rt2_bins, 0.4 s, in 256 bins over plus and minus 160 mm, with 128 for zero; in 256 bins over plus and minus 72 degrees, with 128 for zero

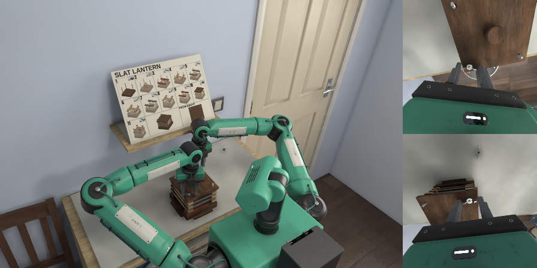R 544 -56 162, 0 0 -100, 7 -100 0, 41. L 424 63 162, 0 0 -100, -40 -92 0, 41. Base. Camera -385 572 1139, 67 -46 -58, -54 -84 4

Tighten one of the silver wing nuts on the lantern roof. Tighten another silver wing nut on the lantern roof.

0 128 128 128 128 128 206 212 128 128 128 128 128 207 210 128 128 128
